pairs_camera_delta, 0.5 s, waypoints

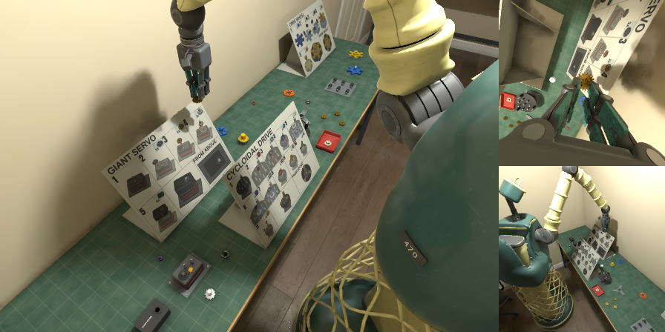R -154 -236 912, 1 67 74, -90 -32 30, 16. Base. Camera 880, -1 -67 -74

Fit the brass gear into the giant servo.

position x=-16 y=+143 z=-117 rotation rx=+0.1 ry=+8.8 rz=+9.6 grip=-16 | base forward=+0 left=+0 turn_left=-0.1
